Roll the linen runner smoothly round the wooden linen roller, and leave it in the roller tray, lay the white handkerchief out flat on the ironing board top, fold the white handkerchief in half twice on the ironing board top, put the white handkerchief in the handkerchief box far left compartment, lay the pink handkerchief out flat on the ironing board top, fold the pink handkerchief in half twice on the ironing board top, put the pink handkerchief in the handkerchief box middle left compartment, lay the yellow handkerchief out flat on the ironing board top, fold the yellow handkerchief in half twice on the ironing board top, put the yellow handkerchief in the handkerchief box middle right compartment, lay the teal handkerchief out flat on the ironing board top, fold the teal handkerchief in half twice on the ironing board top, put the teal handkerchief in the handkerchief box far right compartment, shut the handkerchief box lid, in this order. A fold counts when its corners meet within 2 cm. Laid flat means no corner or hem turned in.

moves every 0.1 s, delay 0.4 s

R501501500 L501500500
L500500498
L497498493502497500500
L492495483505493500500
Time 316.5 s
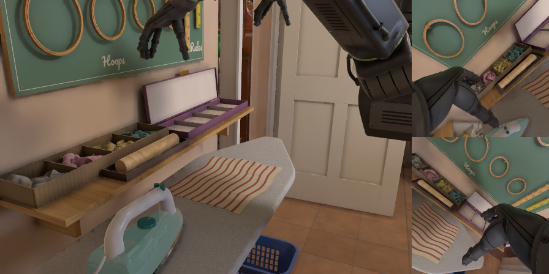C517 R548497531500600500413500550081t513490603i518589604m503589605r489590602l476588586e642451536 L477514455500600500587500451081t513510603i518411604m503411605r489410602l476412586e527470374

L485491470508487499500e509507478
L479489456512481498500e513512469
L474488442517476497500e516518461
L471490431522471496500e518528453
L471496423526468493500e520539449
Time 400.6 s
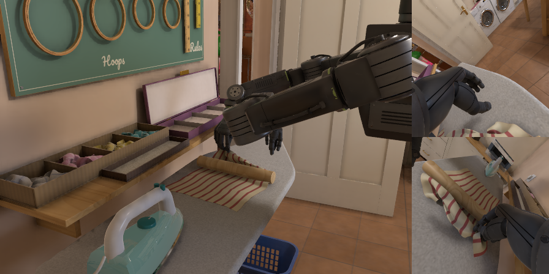C517 R517606554500600499450499413000t513549599i519544606m503540603r490538603l477540592e595537562 L556599536500600500451500413037t512485605i518436606m503436606r489435602l477434592e523550446

R504511504
hold
L501501499
hold
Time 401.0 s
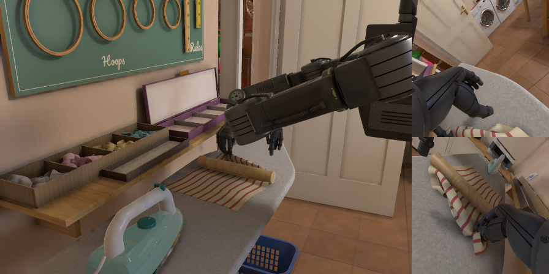C517 R520611558500600499450499413000t513549599i519544606m503540603r490538603l477540592e595540561 L557600537500600500451500413050t512492605i518429606m503429606r489429602l477427592e523551447

hold
hold
L493506500504500498500t500498500m500501500r500501500l500502500
L486510501507500496500t501492500i499504500m500503500r500503500l500504500
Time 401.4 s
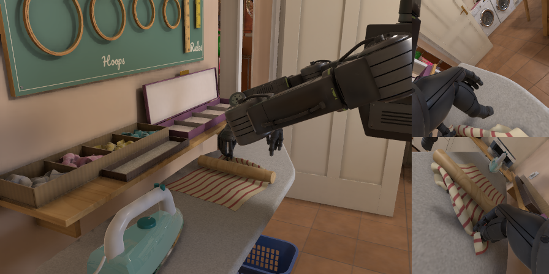C517 R520613559500600499450499413000t513549599i519544606m503540603r490538603l477540592e595542560 L557600538500600500451500413050t512492605i518429606m503429606r489429602l477427592e524551447

L481514501510500494500t500498500i500502500r500502500l500501500
L479516500511500494500t500495500i500503500r500504500l500503500
L482517499511500494500t501484497i500509499m500506499
L485516498511500494500t500497500i500502500m500502500
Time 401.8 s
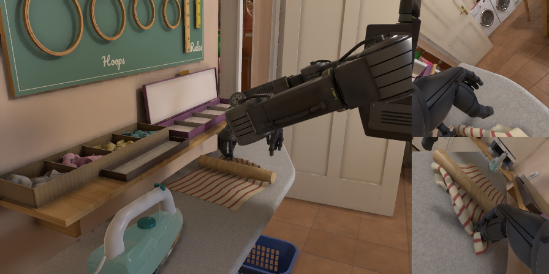C517 R520613559500600499450500413000t513549599i519544606m503540603r490538603l477540592e595542560 L557600538500600501451501413050t512492605i518429606m503429606r489429602l477427592e524551447

L489516497t500503500
L492516496505500497500i500497500
L495515496
L496515496e501504497
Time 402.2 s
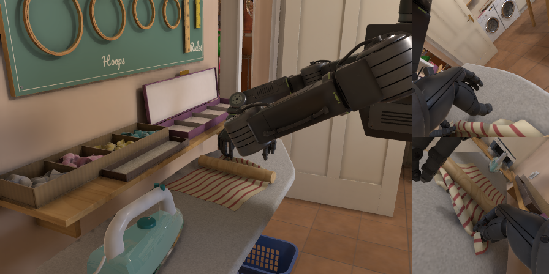C517 R520613559500600500450500413000t513549599i519544606m503540603r490538603l477540592e595542560 L551605539508599512451514414032t513480604i518436605m503435605r489434602l477432592e524557441

L497513497
L497512497
hold
hold
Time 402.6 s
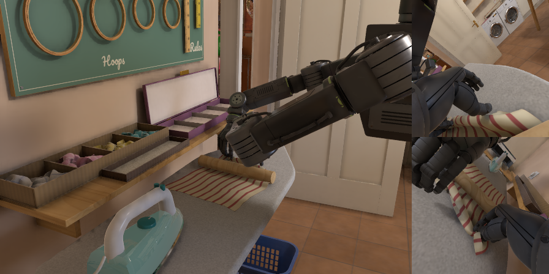C517 R520613559500600500450500413000t513549599i519544606m503540603r490538603l477540592e595542560 L548609538511598518451521415039t513486604i518434605m503434606r489434602l477432592e525560439

hold
hold
hold
hold
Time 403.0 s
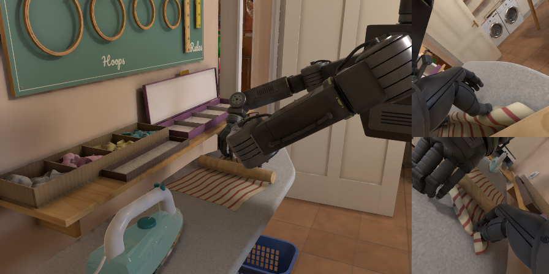C517 R520613559500600500450500413000t513549599i519544606m503540603r490538603l477540592e595542560 L547613538511598518452521415039t513486604i518434605m503434606r489434602l477432592e525561439

L501501499
L501502499
hold
L501503499
L501503500
hold
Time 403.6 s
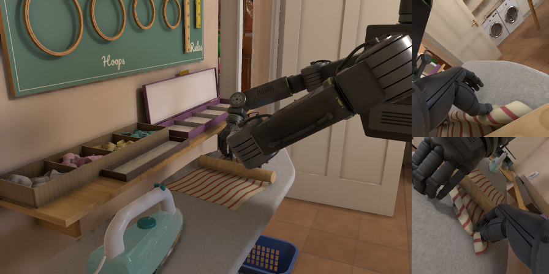C517 R520613559500600500450500413000t513549599i519544606m503540603r490538603l477540592e595542560 L547613537511598518452521415040t513486604i518434605m503434606r489434602l477432592e525561439

Lt500501500
hold
hold
L502502500
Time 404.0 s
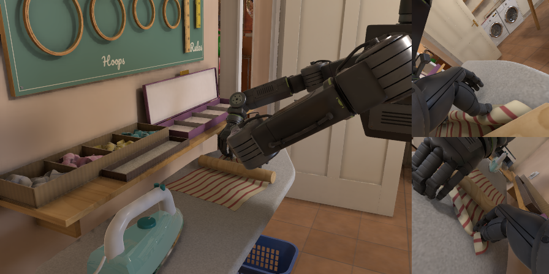C517 R520613559500600500450500413000t513549599i519544606m503540603r490538603l477540592e595542560 L547614537511598518452521415040t513486604i518434605m503434606r489434602l477432592e525561439

L505502501
L508502503
L510502504t499500500
L511502504t500499501
L512502504t501498501
L512502503
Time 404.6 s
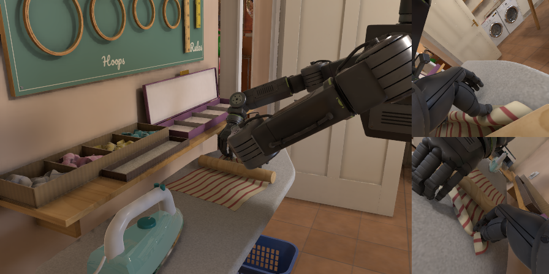C517 R520613559500600500450500413000t513549599i519544606m503540603r490538603l477540592e595542560 L547614538511598518452521415041t512488604i518434605m503434606r489434602l477432592e526561439

L513503503t504495500
L514502503
L515502502t505495500
L515502502t505496500
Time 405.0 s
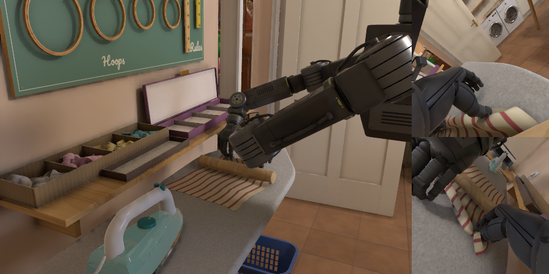C517 R520613559500600500450500413000t513549599i519544606m503540603r490538603l477540592e595542560 L550614539510598518451520415044t510490605i518434605m503434606r489434602l477432592e527561440

L515502501
L514502500
L514502500
L513502499
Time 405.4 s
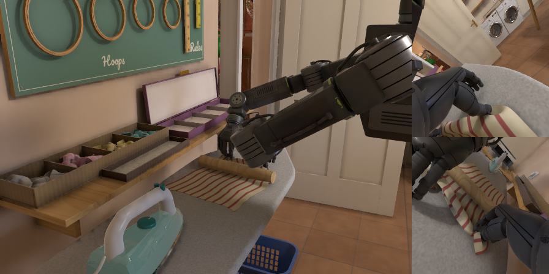C517 R520613559500600500450500413000t513549599i519544606m503540603r490538603l477540592e595542560 L554614540510598518451520415040t512487605i518434605m503434606r489434602l477432592e528562442

L513502499t502500500
L513502498
L512502498t502501500
L510502498
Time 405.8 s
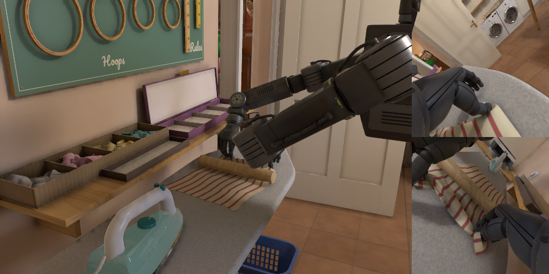C517 R520613559500600500450500413000t513549599i519544606m503540603r490538603l477540592e595542560 L558614540511598518452521415038t513485604i518434605m503434606r489434602l477432592e529562442

L507502498t503502500
hold
hold
hold
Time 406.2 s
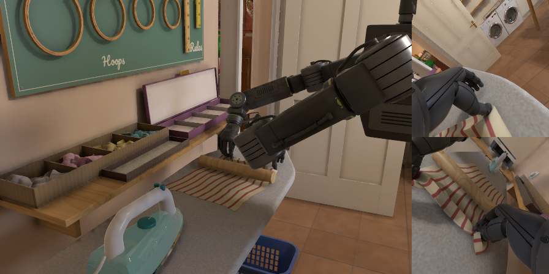C517 R520613559500600500450500413000t513549599i519544606m503540603r490538603l477540592e595542560 L561614540511598518452521415039t512485604i518434605m503434606r489434602l477432592e529563442

hold
L501497499
L501494498t504502501
L500491499
L500490498r500499500l500499500
L499490498497500502500t502501500
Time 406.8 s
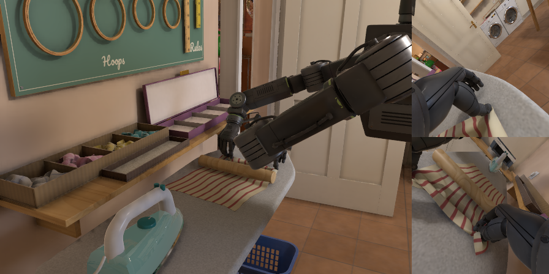C517 R520613559500600499450500413000t513549599i519544606m503540603r490538603l477540592e595542560 L562614540511598518451521415040t512486604i518434605m503434606r489434602l477432592e529563442

L497490496494500504500t498501499i500499500m500499499
L494491494491500506500t497500499
L492491490489500507500t497500500i500499500m500498500r500499500l500499500
L488491486489500507500i500499500
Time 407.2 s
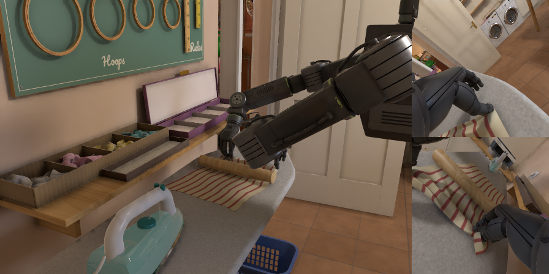C517 R520613559500600499450500413000t513549599i519544606m503540603r490538603l477540592e595542560 L562612540511598518452521415042t515488605i518434605m503434606r489434602l477432592e528562442

L487492483489500507500
L489494486
hold
L497499496498500501500
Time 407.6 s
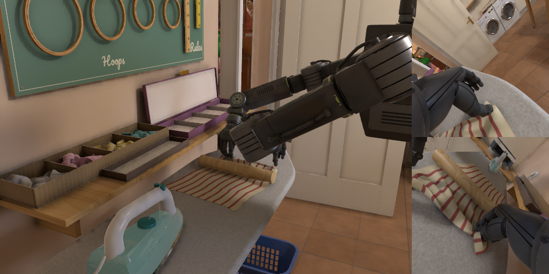C517 R520613559500600499450500413000t513549599i519544606m503540603r490538603l477540592e595542560 L560609538505599509451510414043t513489604i518433605m503433605r489433602l477431592e526558444

hold
hold
hold
R501500498 L498506501t500501500i500499500r500499500l500499500
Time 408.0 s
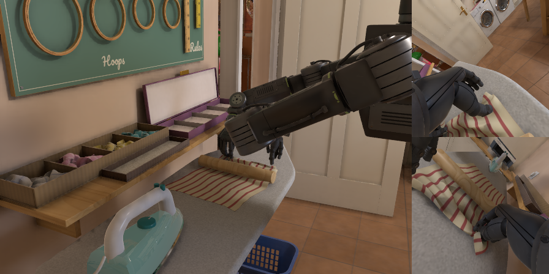C517 R520613559500600499450500413000t513549599i519544606m503540603r490538603l477540592e595542560 L556607534500600501450501413044t513489605i518433605m503432605r489432602l477430592e524555443

R501500496 L495511502501500499500m500499500
R501499495 L493515503502500499500r500499500
R501499494 L493516503
R501498493 L495515502502500499500
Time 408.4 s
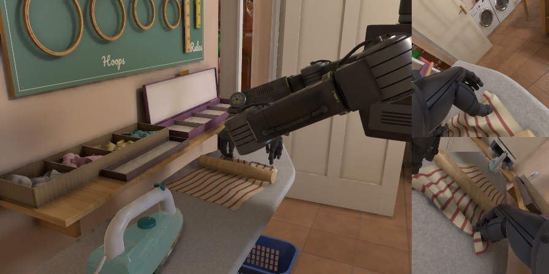C517 R520613559500600499450500413000t513549599i519544606m503540603r490538603l477540592e595542560 L556607534500600501450500413044t513489605i518433605m503432605r489432602l477430592e523555443

R501498493 L497514501
R501498492 L499512499
R501499493 L500510499
L500507498
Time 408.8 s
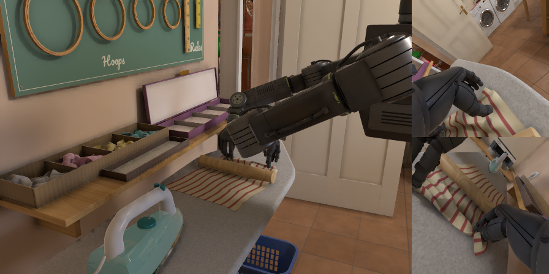C517 R521613558500600500450500413000t513549599i519544606m503540603r490538603l477540592e595541561 L554611535501600502450502413045t512489605i518432605m503431605r489431602l477429592e525557443

hold
R500500498
hold
L500501499
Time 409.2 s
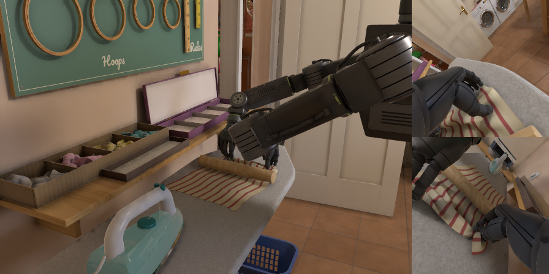C517 R521613556500600500450500413000t513549599i519544606m503540603r490538603l477540592e596541562 L554614535502600503450503413045t512489605i518432605m503431605r489431602l477429592e526558443

hold
R501500499
L501502499
L501503499
L501504499
L501505499
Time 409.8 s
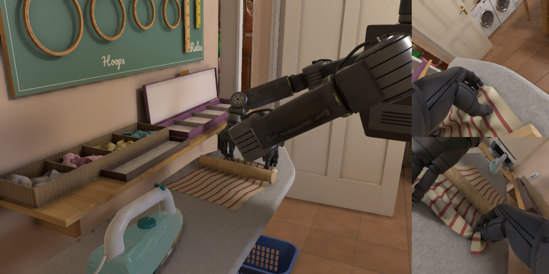C517 R521613555500600500450500413000t513549599i519544606m503540603r490538603l477540592e596541562 L553615535502600503450503413045t512489605i518432605m503431605r489431602l477429592e526559443

L501506499
hold
L500505499t501500500
hold
hold
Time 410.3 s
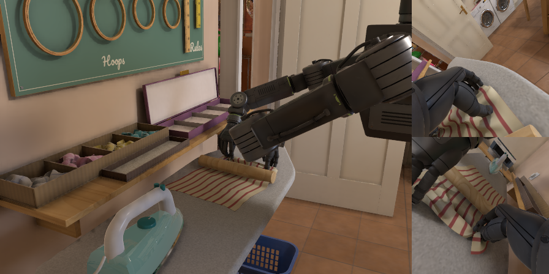C517 R521612555500600500450500413000t513549599i519544606m503540603r490538603l477540592e596541562 L554615535502600503450503413046t512490605i518432605m503431605r489431602l477429592e526559443

Lt501495500i500503500m500502500r500504500l500504500
L499504497t501482497i500509499m501505499r500506500l500506500
Lt503469493i499516498m501509498
L499504496t504462488i499519496m500511498r500504500l500504500
L499503497t503469488i500516496m500511498r500506500l500506500
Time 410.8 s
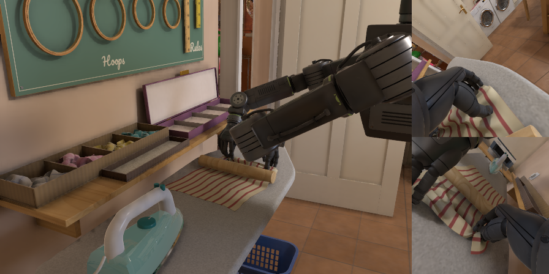C517 R521612555500600500450500413000t513549599i519544606m503539603r490538603l477540592e596541562 L554616535501600502450503413046t512490604i518432605m503431605r489431602l477429592e527559444

L499502496t501488496m500509499r500509500l500509500
L499502495t500499501i500506499m500505500r500509500l500509500
L499503495t499503503i500505500m500502501r500507500l500507500
Lt499505503i500504500r500505500l501505499
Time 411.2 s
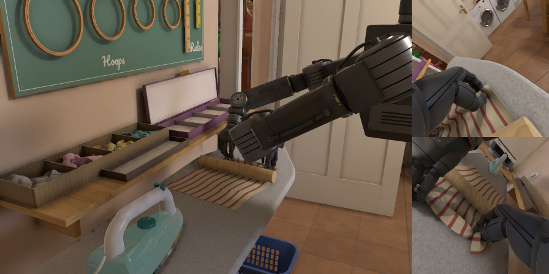C517 R521613555500600500450500413000t513549599i519544606m503539603r490538603l477540592e596541562 L553616535501600502450503413003t515460598i517449603m503441603r489438602l477436592e527559443

L499504495t499507503i500503500r500504500l501504499
L498504495t500500501i500505499m500502500r500503500l500503500
L498504494t499500500i500504499
Lt501490496i499509498m500504499r500502500
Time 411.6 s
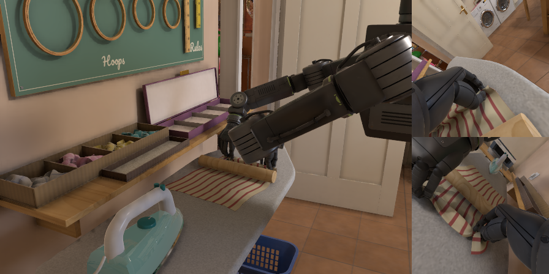C517 R521612555500600500450500413000t513549599i519544606m503539603r490538603l477540592e596541562 L553616534502600503450504413000t514461600i518448604m503448604r489448602l476446592e526560442

L498504495t502480489i499514495m500507498l500502500
L498504495t503478487i499515494m500507497
L497505495t503478487i499517493m500507497r500502500
L497505494l500502500
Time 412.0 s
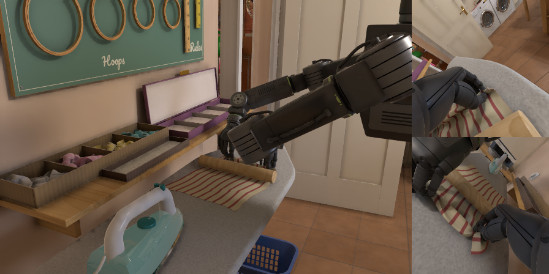C517 R521612555500600500450500413000t513549599i519544606m503539603r490538603l477540592e596541562 L552616533502600503450504413001t514464601i518450604m504449604r489451602l477450592e525560441

L497504494i500518493r500502500
Lt505478487m501507498
Li503519493r500501500
Lr500501500l500501500
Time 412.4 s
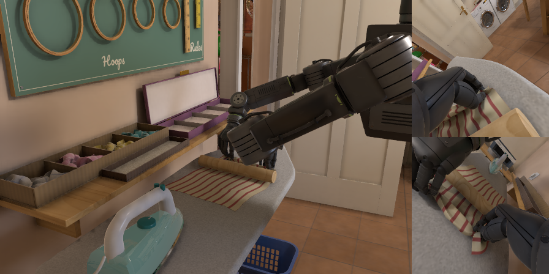C517 R521612555500600500450500413000t513549599i519544606m503539603r490538603l477540592e596541562 L552616532502600503450504413000t512461600i515450604m503452603r489453602l477451592e525560440

Lt506477486i503520492m501508497r500502500l500502500
hold
Li502520492
Li500521492
Lr500501500
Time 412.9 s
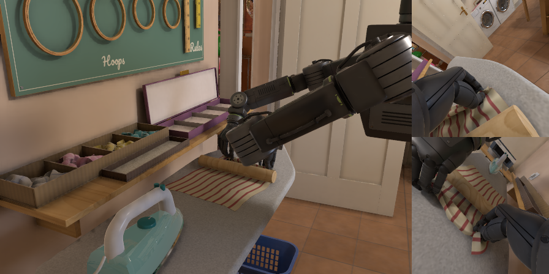C517 R521612555500600499450500413000t513549599i519544606m503539603r490538603l477540592e596541562 L552616531502600503450504413000t511461601i514450605m503453604r489455602l476453592e524560439

L499505498m501507496l500501500
Lt505475486i501521491
Lt505475485m501507496r500501500
R500500499 L499504498m501508496
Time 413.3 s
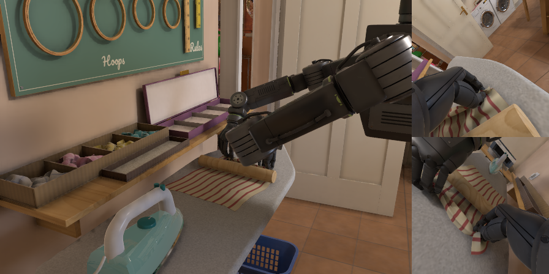C517 R521612555500600500450500413000t513549599i519544606m503539603r490538603l477540592e596541562 L551616531502600503450504413000t513461601i516450605m503454604r489456602l476455592e524560439

R499498498 L501502497499500501500i499522490r500501500l501501500
R499496497501499500500 L501500496498500502500
R498494497 L500497496i498522490
R497492495 L498494496498499502500
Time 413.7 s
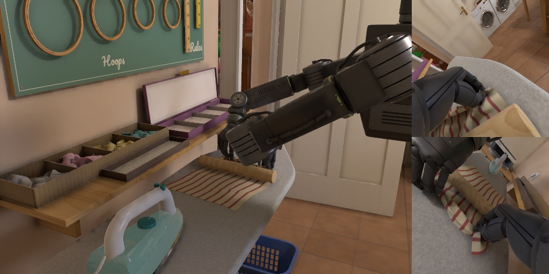C517 R521612555500600500450500413000t513549599i519544606m503539603r490538603l477540592e596541562 L551616531502600503450504413000t514461601i518450606m503454604r489457603l476456592e524560439

R496490494500500499500 L498491495t504475484
R495488492 L498488494499500501500m500509496r500501499
R494485490 L498487492499500500500
R493484489 L498487491499500500500
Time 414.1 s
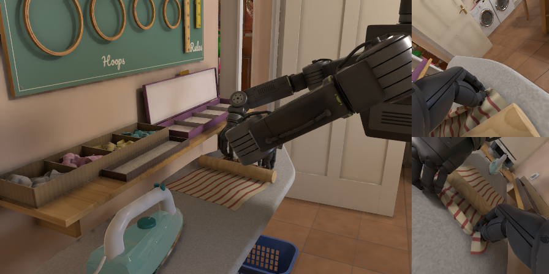C517 R520612555500600500451500413000t513549599i519544606m503539603r490538603l477540592e596540562 L551615531501600502451502413000t514461601i517450606m504454604r489458603l477457592e524559439

R492483488 L497488490498500500500l500501500
R493485488 L496488489r500501500
R493487487 L496488489
R494489486 L496489489
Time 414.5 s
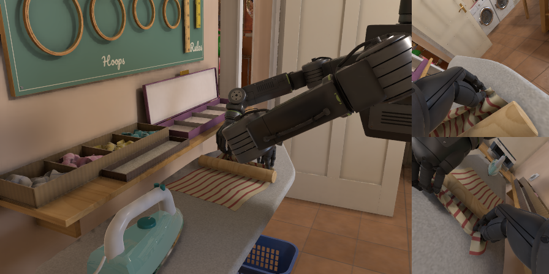C517 R519608553501600500451501413000t513549599i519544606m503539603r490538603l477540592e595539562 L550612529500600501451501413000t514461601i519451606m503455604r489458602l477457592e522558438

R493490485 L497491490
R493492485 L497492489
R493493485e493494498 L496493489
R494495487 L496494490
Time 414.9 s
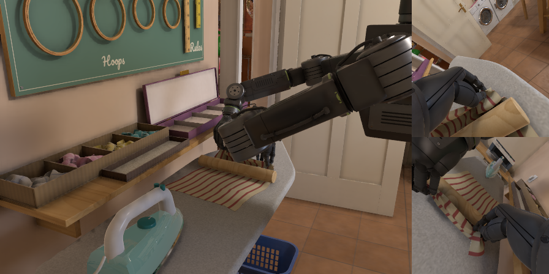C517 R516603550501600500451501413000t513549599i519544606m503539603r490538603l477540592e595536562 L549608526500600499451499413000t514461601i519451606m503455605r489458603l477457592e520556436

R496497491
R498499495
L500500498
hold
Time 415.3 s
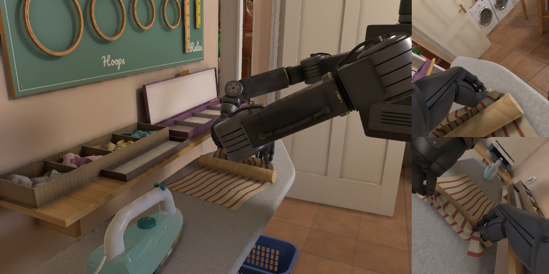C517 R514600545501600500451501413000t513549599i519544606m503539603r490538603l477540592e593535562 L547605523500600499451499413000t514461601i519451606m503455605r489458603l477458592e518555433

hold
R499500495 L498500495
R497500491500500501500 L496499492501500500500
R494500487 L494498489
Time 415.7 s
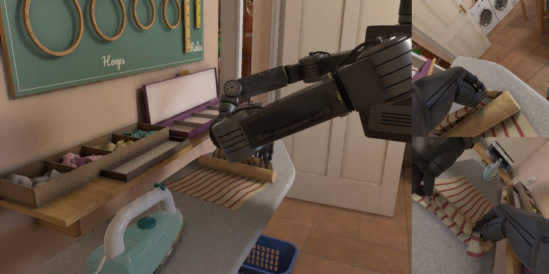C517 R513599543501600500451500413000t513549599i519544606m503539603r490538603l477540592e592534562 L547604522500600499451499413000t514461601i519451606m503455605r489458602l477458592e517554431

R493500485 L493498487
R492501483 L492499486
R491502481 L491500485
R490503480 L490500484t503474484
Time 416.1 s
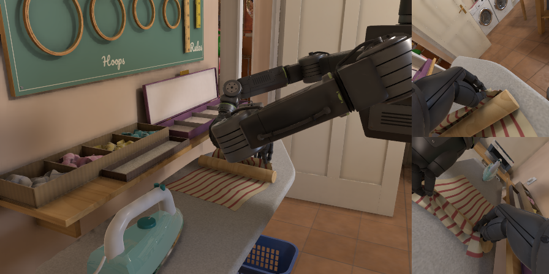C517 R512599542501600500451500413000t513549599i519544606m503539603r490538603l477540592e592534561 L546604521500600500451500413000t514461601i519451606m503455605r489458602l477458592e516554430

R489503478 L490500483
R489505477 L490502483
R488507476500501501500 L490503483i497522490e495496483
R489509478 L491504484
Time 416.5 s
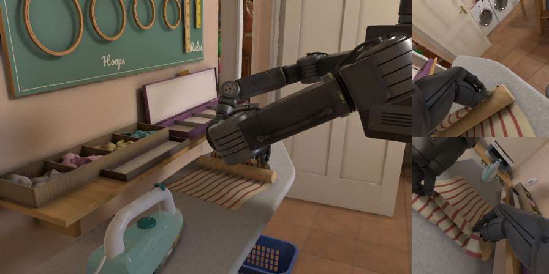C517 R510600537500600500451500413000t513549599i519544606m503539603r490538603l477540592e590535560 L543603517500600500451500413000t514461601i519451606m503455605r489458602l477458592e515554426

R489510480 L491504484r500501500
R491510483 L492505485
R492511485 L492505486i496522490
R493512488 L492506487
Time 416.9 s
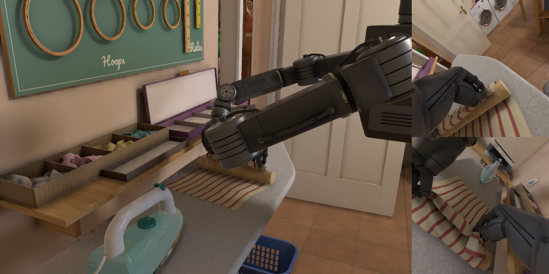C517 R506601530500600500450500413000t513549599i519544606m503539603r490538603l477540592e586536557 L540604512500600500451500413000t514461602i519451606m503455605r489459602l477458592e513554421

R494513489 L493507488m501509495
R495514490e490506489 L494508490t504473483l500501500
R495515492e491506489 L495509491
R496516493 L496510492
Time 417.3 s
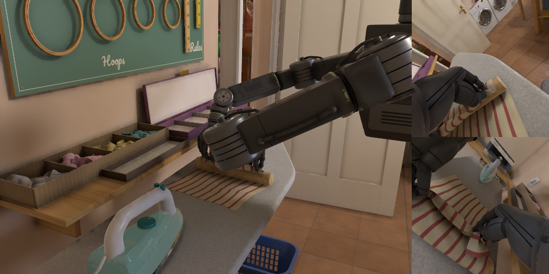C517 R503604525500600500450500413000t513549599i519544606m503539603r490538603l477540592e583537553 L537605507500600500451500413000t514461602i520451606m503455605r489459602l477458592e512553416

R498516494 L496511493
R499512496
hold
hold
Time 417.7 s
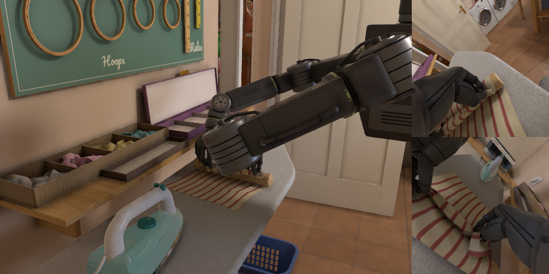C517 R501608523500600500450500413000t513549599i519544606m503539603r490538603l477540592e580540550 L535607504500600500451500413000t514461602i520451606m503455605r489459602l477458592e512553413

hold
L501503500
hold
hold
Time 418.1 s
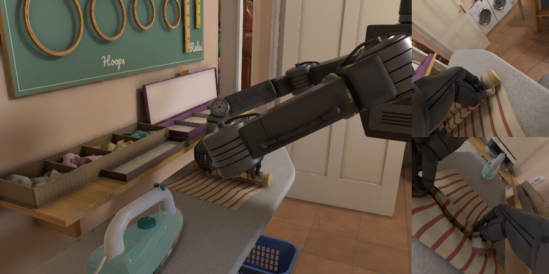C517 R500612521500600500450500413000t513549599i519544606m503539603r490538603l477540592e579542548 L534609503500600500451500413000t514461602i520451606m503455605r489459602l477459592e512554411

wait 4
R499501499t506523482i496477487m502493496r500501500l499501500 L501503498t503476486i497520491m501508496l500499500
R498501498t503510494i498486493m501498499r499504500l499503500 L500503496500501500500t501488494i497513495m500503498r500496500l499496500
R498501496t501487504i500502499m501508502r499511500l499511501 L499503494t499507501i499500498m500494500r500490500l499490500
R498501495500499500500t501484505i500501499m501506502r499506500l500506500 L498503493t499509502i500501499m500496500r500492500l500492500
R498501495t502475506i501506499m501512502r501508500l500509500 L497503492t499516503i500495499m501490501r501492500l501492500
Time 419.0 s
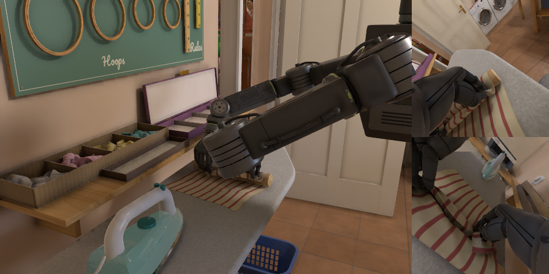C517 R500612521500600500450500413000t513549599i519544606m503539603r490538603l477540592e578542547 L534609503500600501451500413000t514461602i520451606m503455605r489459602l477459592e512554411

R497502494t501475507i500503500m501510502r501502500l501502500 L496503492t500511502i500496500m500494501
R496502493499500499500t501466507i500509500m502518502r500507500l500507500 L496504491t500510501i500492500m500489501r500492500l500493500
R496503491t501464508i498508501r500503500l500502500 L496505490t500502500i500498501m500494501r500497500l500496500
R495503490t501454507i498515501m502523503r500508500l500507500 L495506489t500505500i500494500m500489500r500493500l500492500
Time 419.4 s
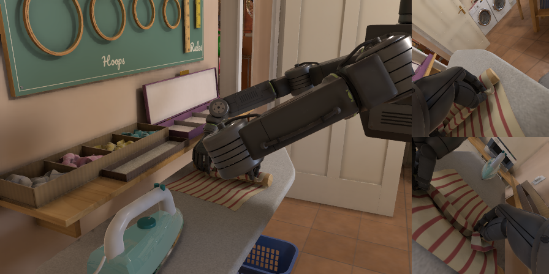C517 R499612521500600500450500413000t513548598i519546605m503541603r489546602l476548592e578542547 L533609502500600501450501413001t513465603i518451605m503452604r489452602l476451592e512554410

R496504490t501454508i498514502m502522504r500503500l500503500 L494506488t500501500i500498500m500494500r500497500l500497500
R495504489t502447506i498521502m502529503r500507500l500508500 L493506488t500506500i500493500m501490500r500493500l500493500
R495503488t499492500i499507500m499506500r500506500l500507500 L493505487m501492500
R493501486t498510500i500501500m498496500 L492503485m500499500
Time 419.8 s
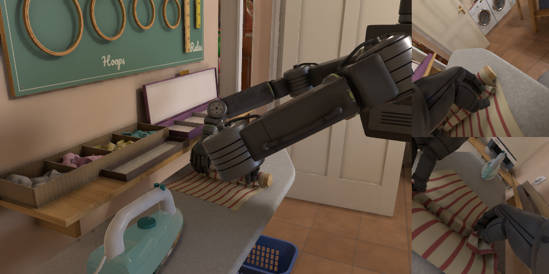C517 R498612519500600499451499413000t514546596i519546603m504544601r489551602l477553592e576543544 L532610499500600501450501413021t513477605i518445605m503443605r490445602l477444592e512554407

R491499484t499517501i501496501m498491501 L492501484m499504500
R491497484t501512500m499494500 L491498483t500501500
R492495486t500506499i500498500 L491495484m500503500
R495492491 L492491486500497500500
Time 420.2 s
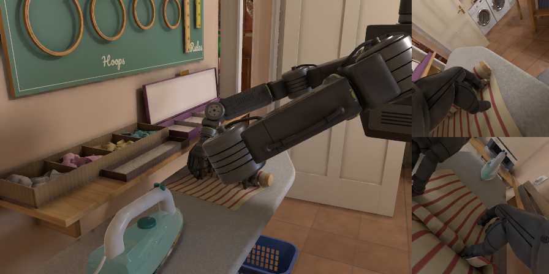C517 R496613516501600499451499413055t515499604i517564605m505570605r490558602l476561592e574544541 L530612496500600501450501413033t512482605i518439605m504433605r490438602l477437592e512554404

R499487494t499501500 L495487488500494500500
R504480496e503484513 L497482488500491500500
R508472497 L500477489500489500500
R511465497 L502472489500489500500e496484484
